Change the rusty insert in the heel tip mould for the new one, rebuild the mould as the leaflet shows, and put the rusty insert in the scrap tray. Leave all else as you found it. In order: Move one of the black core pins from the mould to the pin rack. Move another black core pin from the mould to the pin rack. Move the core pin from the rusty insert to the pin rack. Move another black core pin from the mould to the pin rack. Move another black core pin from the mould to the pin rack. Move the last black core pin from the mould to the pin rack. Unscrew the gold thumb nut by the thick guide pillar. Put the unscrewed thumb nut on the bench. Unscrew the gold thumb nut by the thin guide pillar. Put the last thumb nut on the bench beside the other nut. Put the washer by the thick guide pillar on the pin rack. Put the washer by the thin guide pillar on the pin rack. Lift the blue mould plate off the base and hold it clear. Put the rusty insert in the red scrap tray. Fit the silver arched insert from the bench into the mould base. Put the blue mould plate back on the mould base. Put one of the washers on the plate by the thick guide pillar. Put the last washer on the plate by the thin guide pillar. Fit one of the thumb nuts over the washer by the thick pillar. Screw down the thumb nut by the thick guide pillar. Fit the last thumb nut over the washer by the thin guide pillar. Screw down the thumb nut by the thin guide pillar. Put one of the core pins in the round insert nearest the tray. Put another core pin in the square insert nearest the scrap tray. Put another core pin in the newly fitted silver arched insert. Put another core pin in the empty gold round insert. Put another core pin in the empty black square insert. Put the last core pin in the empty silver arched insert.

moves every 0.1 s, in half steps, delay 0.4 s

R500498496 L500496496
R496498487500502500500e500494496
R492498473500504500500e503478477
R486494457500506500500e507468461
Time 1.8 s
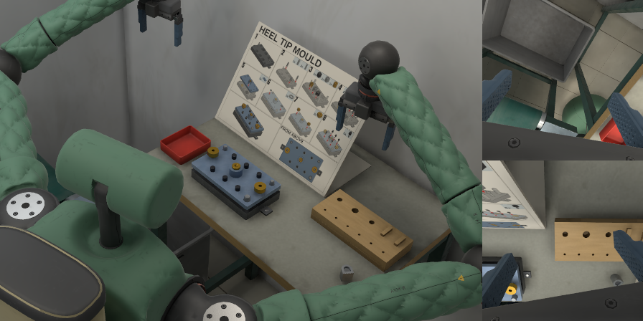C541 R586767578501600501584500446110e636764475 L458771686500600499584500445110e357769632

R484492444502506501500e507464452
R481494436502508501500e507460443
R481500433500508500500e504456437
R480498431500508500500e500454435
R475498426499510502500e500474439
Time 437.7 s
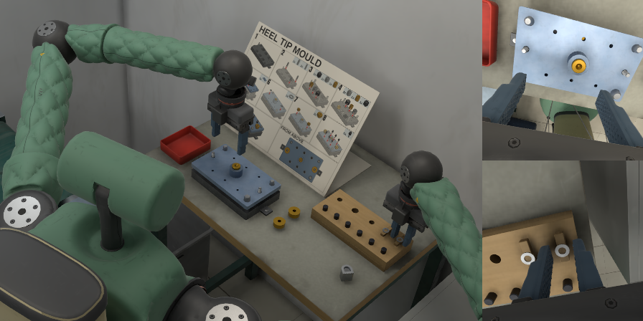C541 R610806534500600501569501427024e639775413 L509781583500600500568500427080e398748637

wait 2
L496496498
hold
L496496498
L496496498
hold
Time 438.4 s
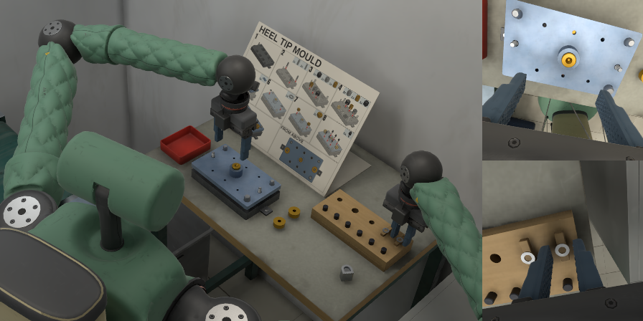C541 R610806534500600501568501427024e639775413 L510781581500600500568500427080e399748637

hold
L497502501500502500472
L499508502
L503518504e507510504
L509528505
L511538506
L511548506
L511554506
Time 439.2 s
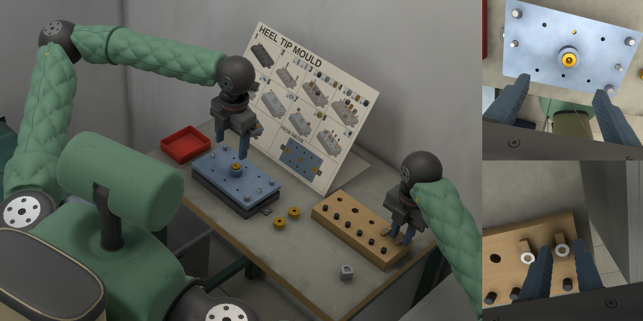C541 R610806534500600501568501427024e639775413 L510782581500600500568500426061e399748637

L511554506498500499500
L505546503
L500536500
L497522496
L496512498
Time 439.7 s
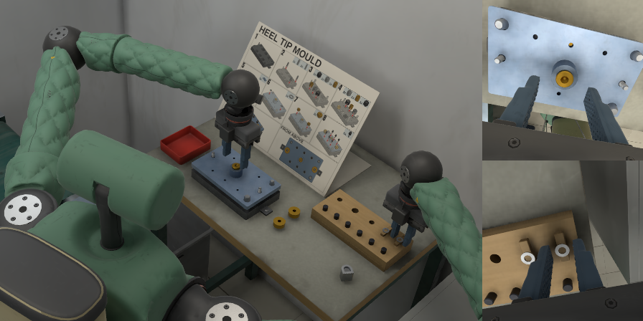C541 R610806534500600501568501427024e639774413 L513793582500600500568500426052e401754639

hold
L497500501
hold
hold
L496496500500500500492
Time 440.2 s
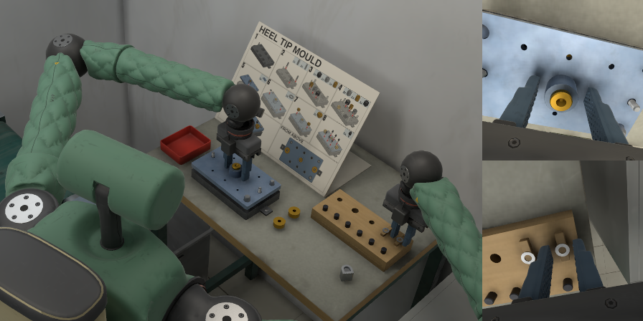C541 R610806534500600501568501427024e639774413 L514803583500600499568499426052e401760640

L494496499500500500460
L494496499500500500460
L496498498500500500460
L498498499500500500490
L498498499500500500490
L498498499500500500490
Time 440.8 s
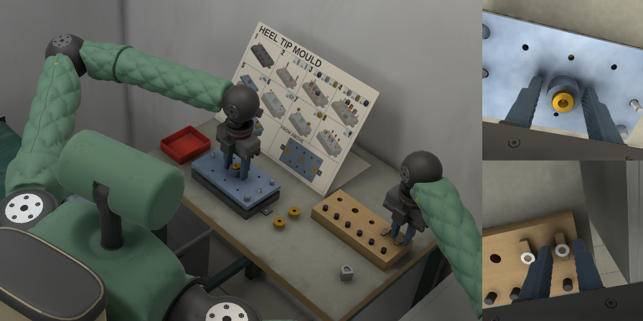C541 R610806534500600501568501427024e639774413 L513803583500600499568499426034e401760640

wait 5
L498496499
L498494499
L498492499
L496490498
hold
L496488500
L497488501
L498488499
L498488499
hold
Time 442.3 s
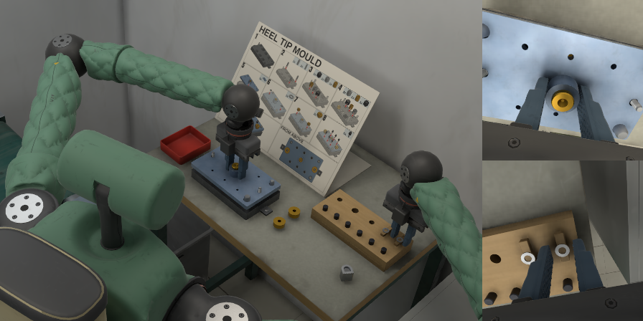C541 R610806534500600501568501427024e639774413 L513802583499600499568500426034e401759639

L498488499
hold
L498486499
hold
hold
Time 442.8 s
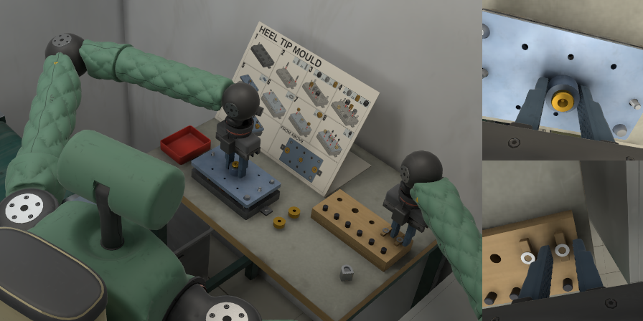C541 R610806534500600501568501427024e639774413 L513801583499600499568499426034e401759639

hold
L496492500
L496490500
L496486498
L498486499
L498486499
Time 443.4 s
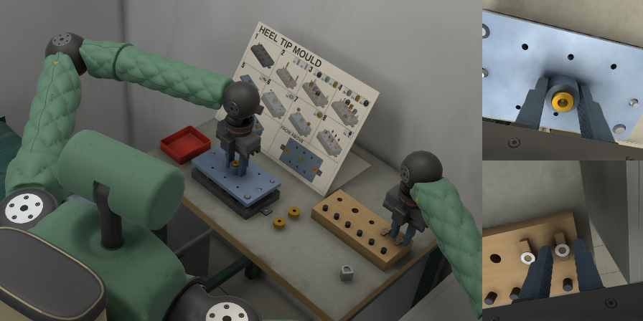C541 R610806534500600501568501427024e639774413 L513800583499600499568500426034e401758639

L498488499
L496488498
L496486498
L498486499
L498486499
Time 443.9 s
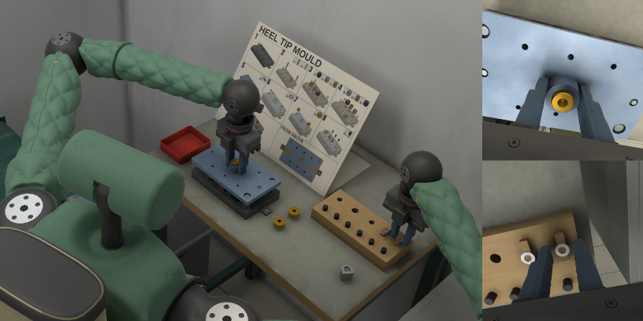C541 R610806534500600501568501427024e639774413 L513799583500600499568499426034e401758639

L497488501
L497488501
L496486498
L496486498
L498486499
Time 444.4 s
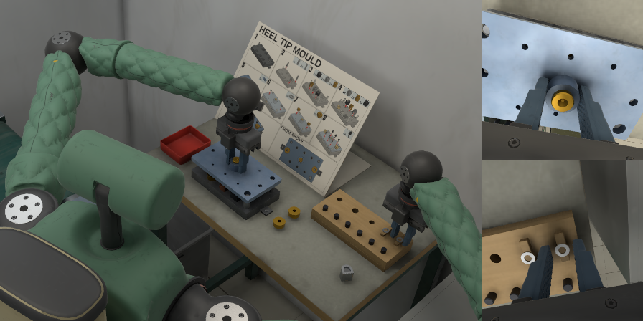C541 R610806534500600501568501427024e639774413 L513797583500600499568499426034e401757639

L497488501
L498488499
hold
hold
hold
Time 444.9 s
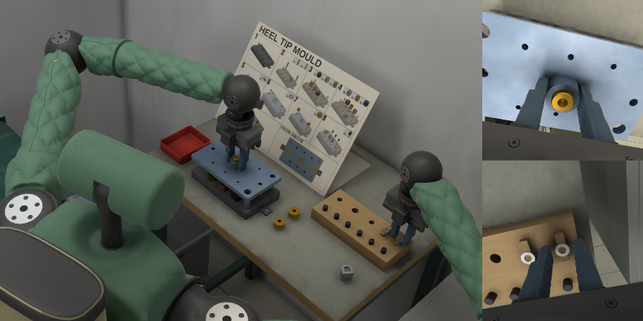C541 R610806534500600501568501427024e639774413 L513796583500600499568499426034e401756639

R496492498 L496488500
R496488498 L496482500
R496482498 L496470500
R496476500 L495460502
R496470500 L487456511
R496462500 L475458526
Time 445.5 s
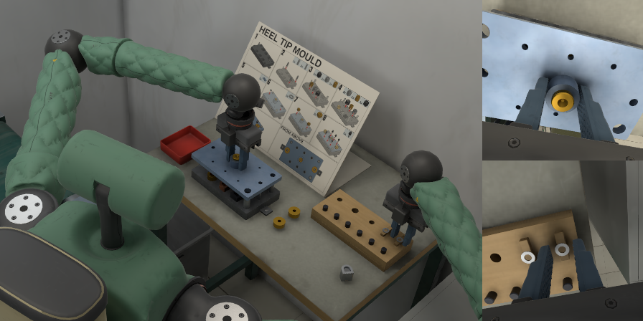C541 R610805534500600501568501427024e639774413 L513795583499600499568499426034e401756639

R496456500 L458472541
R493454501 L443484554
R483460502 L437492560
R472468506 L437492564e423516492
R462482507 L436494566
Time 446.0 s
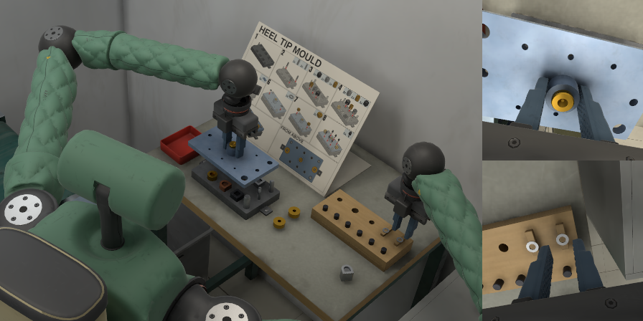C541 R609798534500600501569501427024e639773414 L510787586499600499568499426034e398753638

R454490505498500499526 L436494566502500501500
R452494506 L438492562
R451492508 L439486561e434512484
R451492508 L436486562
R452490506 L434488562
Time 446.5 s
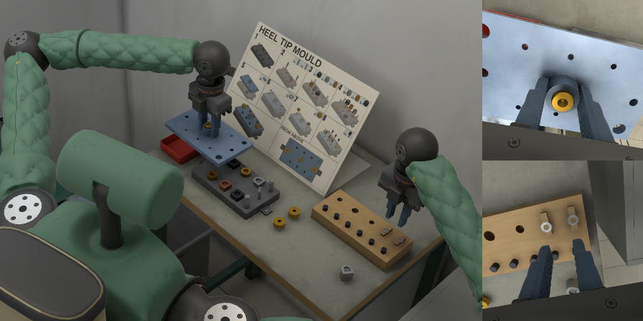C541 R602791535501600501568500427024e640770420 L492786605500600499567500426034e372758635

R453490507 L434492562e437514478
R453490507 L436492562
R456492506e501490537 L438490562
R456494506 L440492563
R456494506 L436490566
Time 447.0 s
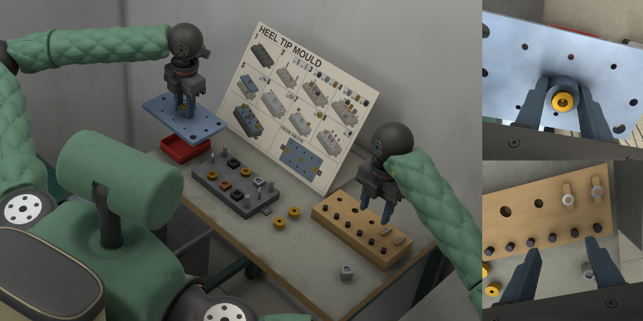C541 R590789538501600501568500427050e641769428 L475785623500600499567500426034e353761630

R454492505 L435490568e456508477
R453492507e500494543 L434490565
R453492507 L435490561
R456490506 L438488553
R460496504 L441494553
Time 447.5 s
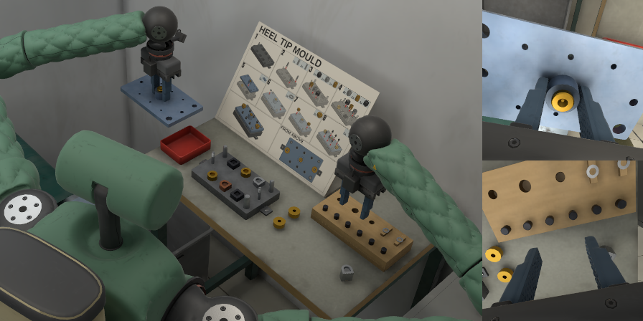C541 R578788540501600500568500427050e641767437 L459785640500600499567500426034e339764623

R463494506 L452494549
R467496503 L463494541
R472496501 L472494533
R479496501 L476492524
R487496500 L484490514
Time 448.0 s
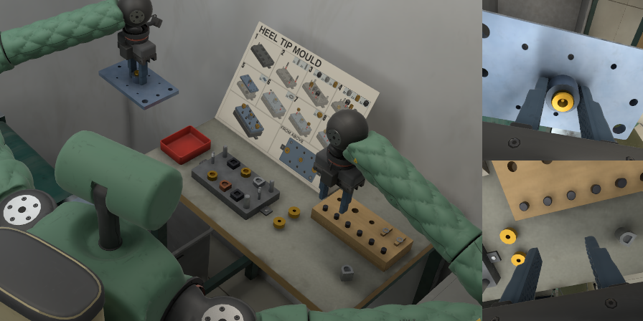C541 R566787543501600500569499427050e641764447 L443785656500600499568500426034e329766617

R494496499 L490490506
hold
hold
L501492498
hold
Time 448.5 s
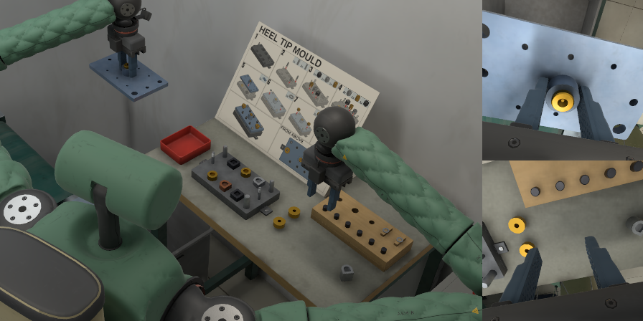C541 R561787544501600500568500427050e641763451 L437785663500600499567500426034e326767616

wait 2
R500498496 L503490495
R501498494 L504488493
hold
R502498496
hold
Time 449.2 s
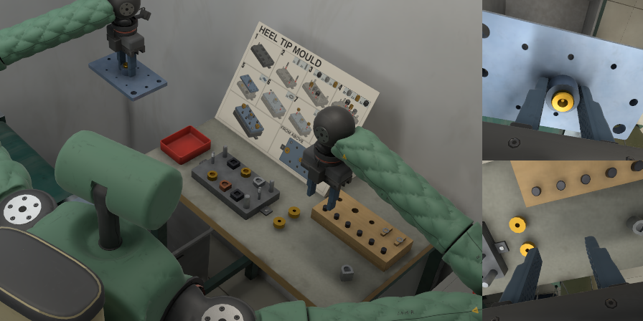C541 R561786544501600500569500427050e641763451 L437786663499600499568500426034e326767615

hold
R496498500500504500500
R492498503500506500500
R486496506500512500500
R480496508500518500500
R471500512500524500500e494488537
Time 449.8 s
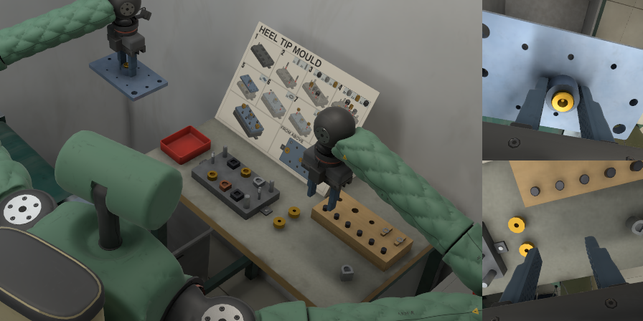C541 R561787544501600500568500426050e641763451 L437785663499600499568500426034e326767616

R464502517502528501500
R462502521502532501500
R461502523500534500500
R459502522500536500500
R459502522500536500500
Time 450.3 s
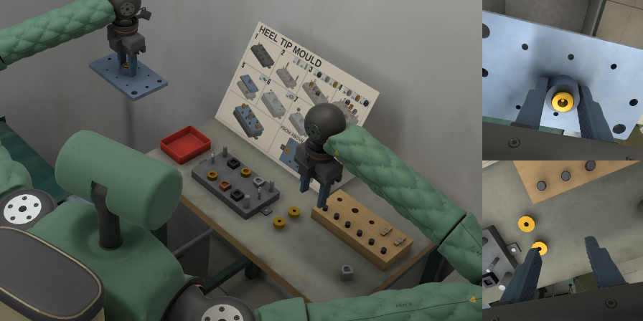C541 R556787547501600500556499417050e640761457 L437785663499600499568500426034e326767616

R459502522502534501500
R458502523502534501500
R459500522503534499500e484484552
R459500522501534498500
R458500521500534500500
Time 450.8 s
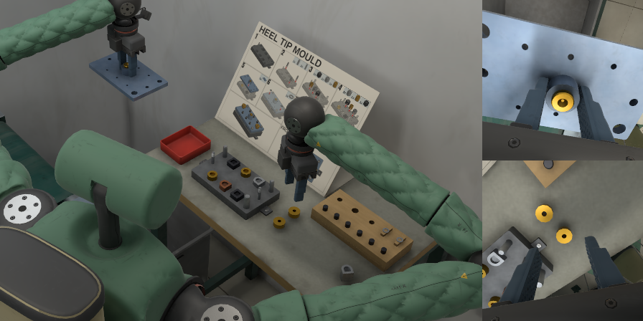C541 R545788553501600499527499404050e637758469 L437785663499600499568500426034e326767616

R458502521501536503500
R460502520502536501500
R462502521500534500500e478484547
R460502524500534500500
R460500524502534501500
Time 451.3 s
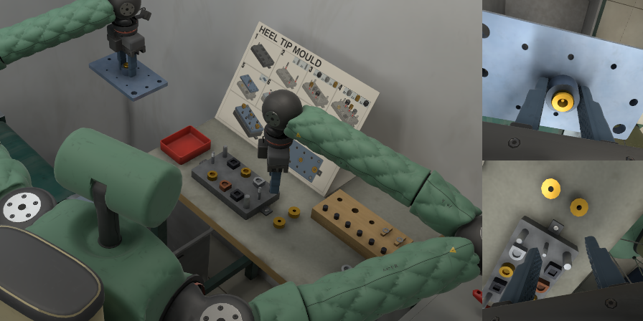C541 R533789561501600500492500400050e632753485 L437785663499600499568500426034e326766615

R460500524502534501500
R460500524502536501500
R460500524500536500500
R459502522500534500500
R459502522500534500500
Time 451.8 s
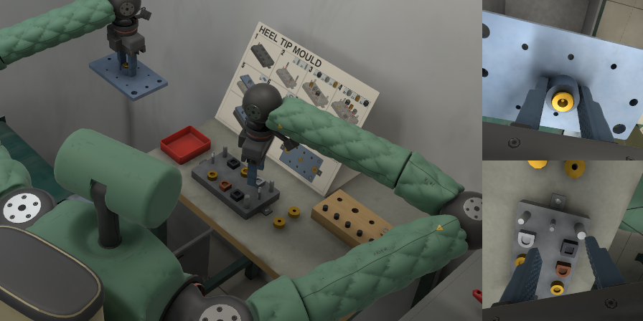C541 R523790568501600499461500408050e626748497 L437785663499600499568500426034e326767616

R459502522502534501500e468484544
R460510520502526501500
R467518516503518499500
R479530509500510500500
R490534502
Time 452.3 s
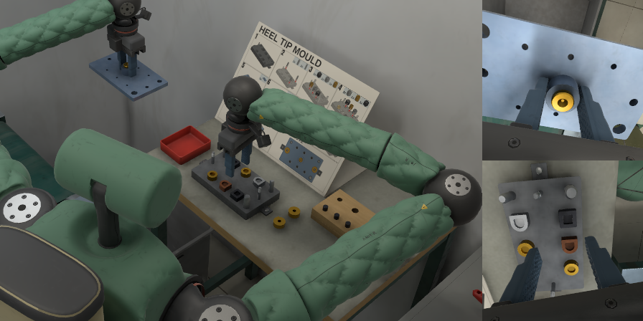C541 R512791575501600499433500426050e618743508 L437785663499600499568500426034e326767616

R496534498
R500524496
R499516497
R501508498
hold
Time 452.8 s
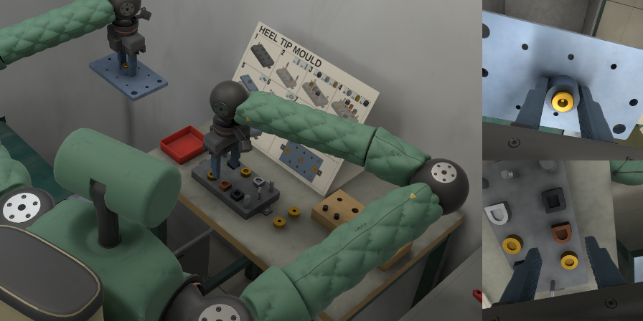C541 R507799578501600499427500432050e615745514 L437785663499600499568500426034e326767616

hold
R499496497
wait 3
R502502496502500501488
R503506495
R503514495
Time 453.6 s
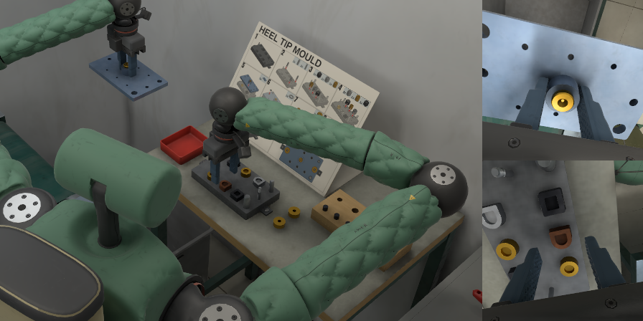C541 R506802578501600499427500432050e615747515 L437785663499600499568500426034e326767616

R502522496
R502526496
R502526496
R504518497
R503510499
R501502498
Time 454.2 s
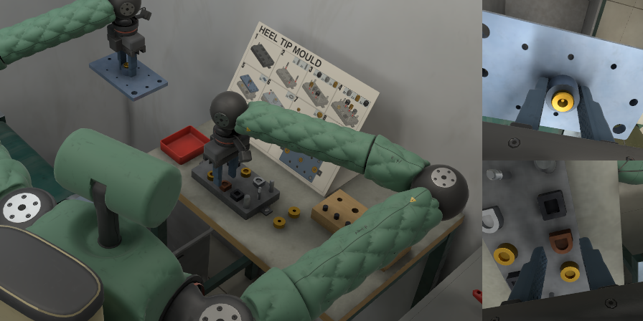C541 R507805577501600499427500432038e616749514 L437785662499600499568500426034e326767616

hold
R499498497500500500462
hold
hold
hold
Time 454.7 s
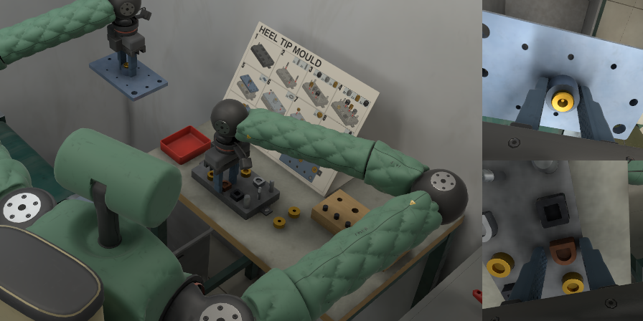C541 R507810578501600499427500432038e617752515 L437785663499600499568500426034e326767616

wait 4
R502496496
R502494496
R501492498
R501492498
R501490498501500498500
hold
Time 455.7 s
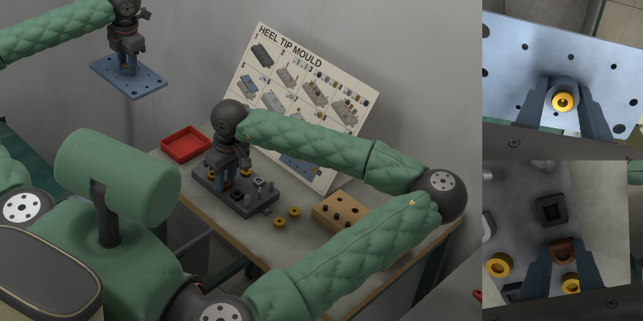C541 R507810577501600499427500432026e617752515 L437785663499600499568500426034e326767616

R501490498
R501488498
R501486498
R501486498
R502486496
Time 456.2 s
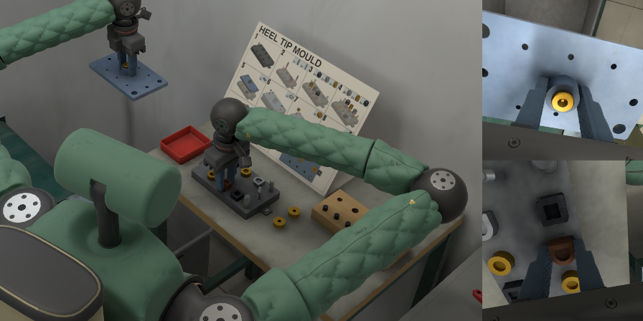C541 R507809577501600499427500432026e616751515 L437785663499600499568500426034e326767616

R502488496
R501488498
R499488497
R500488496
hold
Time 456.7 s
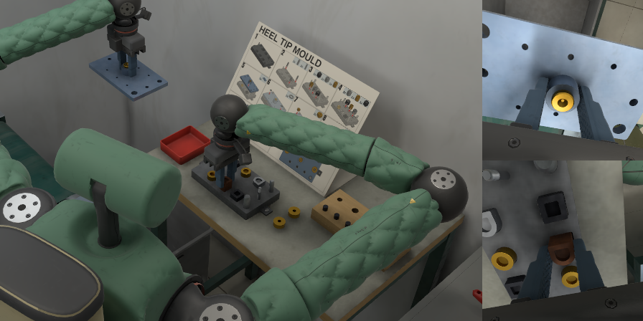C541 R507806577501600499427500432026e616750514 L437785663499600499568500426034e326767616

hold
hold
R499492497
R499484497
R499472497
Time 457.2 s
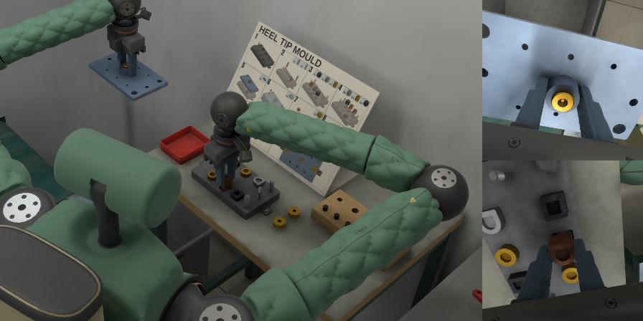C541 R507805577501600499427501432026e616749514 L437785663499600499568500426034e326767616

R500462500
R495450506
R485446515
R469458538
R455478556
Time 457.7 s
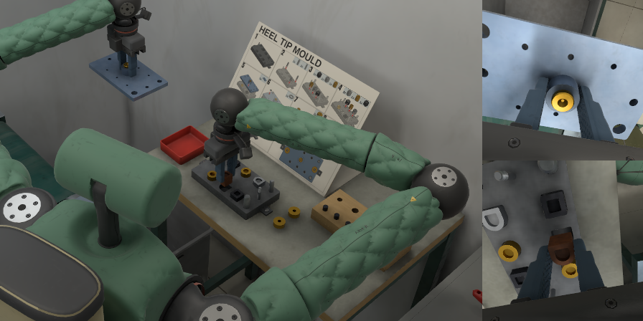C541 R507800578501600499427501432026e616747514 L437785663499600499568500426034e326767616

R450492569e444498568
R451498576
R451500576
R447500576
R446500573502500501500
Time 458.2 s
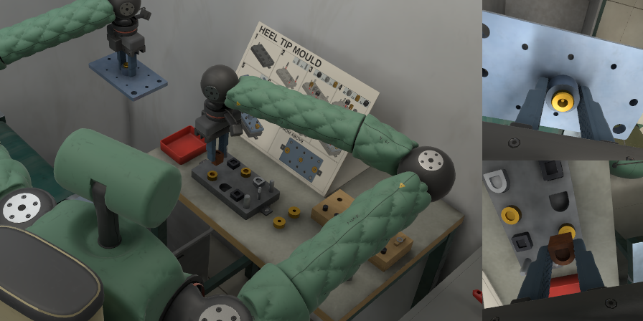C541 R500792587501600499427500432026e609743521 L437785663499600499568500426034e326767616

R446502569
R455518560
R466534552e452524545
R482550531
R494554511502500501500
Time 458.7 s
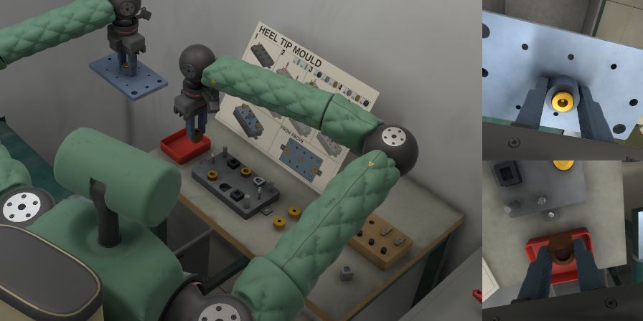C541 R485793610501600498427500432026e590743541 L437785663499600499568500426034e326766616

R499552497
R500540496
R500524496
R500512496
R500504496
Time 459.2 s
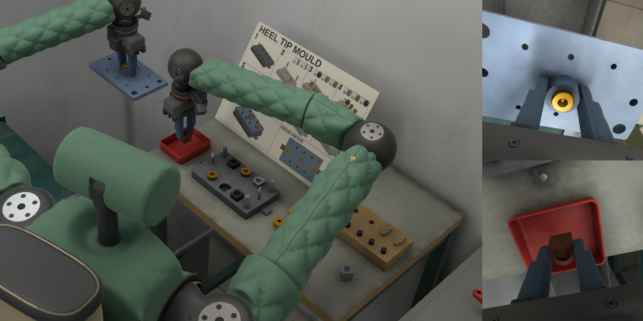C541 R480806618501600499427500432026e585749547 L437785663499600499568500426034e326766616

hold
R501496498
hold
hold
hold
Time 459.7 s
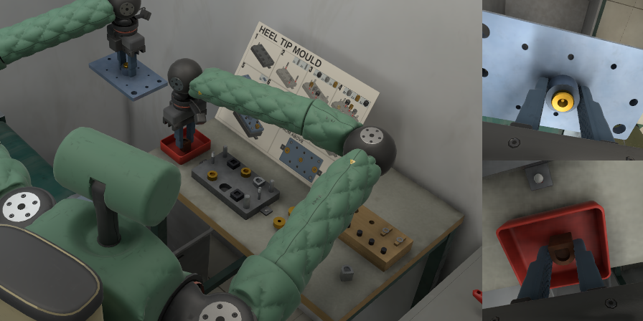C541 R480811617501600499427500432026e585751547 L437785663499600499568500426034e326766616

hold
R501500498
hold
R501500498
R500500496
R500500496
R501496498
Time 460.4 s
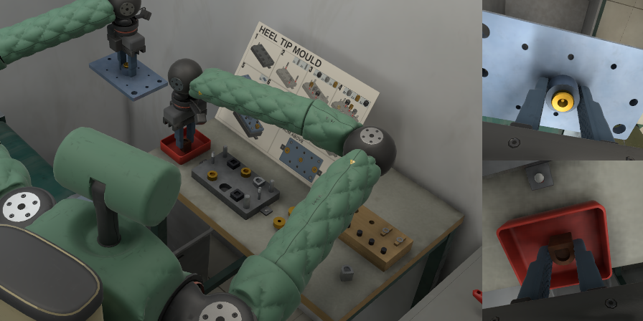C541 R480811618501600499427500432026e585752547 L437785663499600499568500426034e326766616

R501496498
hold
R500496496
hold
hold
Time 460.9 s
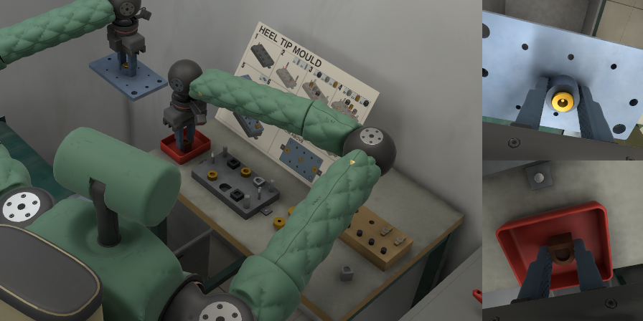C541 R480811618501600499427500432026e585752547 L437785663499600499568500426034e326766616

R501496498500500500520
hold
R500496496
R500498496
hold
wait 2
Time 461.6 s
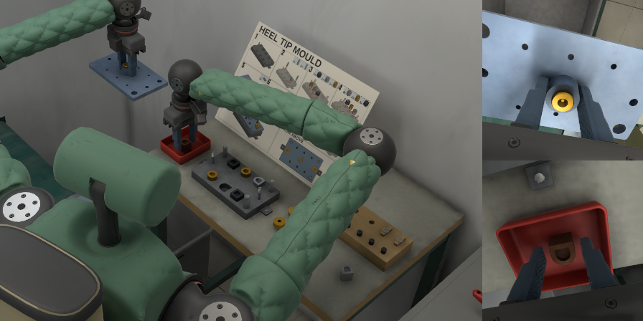C541 R480811618501600499427500432046e585752547 L437785663499600499568500426034e326766616

R500490496
R500480496
R500464496
R501452494
R507438486
R519434476
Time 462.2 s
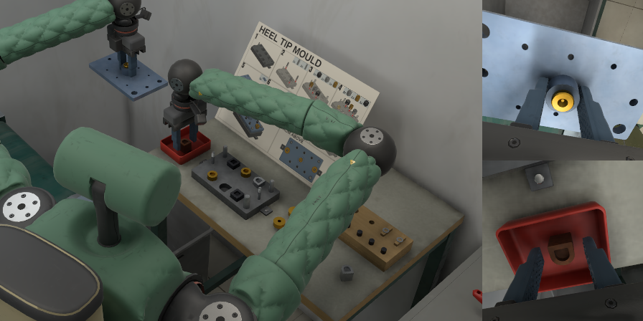C541 R480810617501600499427500432046e585751547 L437785663499600499568500426034e326766616

R540448453
R560470432500500500504
R571488424500504500500
R573494425500508500500
R573496425500512500500
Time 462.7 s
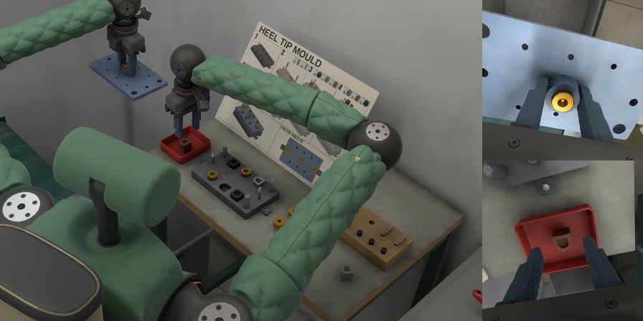C541 R484796612501600499427500432046e589744542 L437785663500600499568500426034e327766616

R572496427500514500500e563504431
R575496426497516501500
R573494425497518501500
R570496426500518500500
R569498423500518500500e553506420
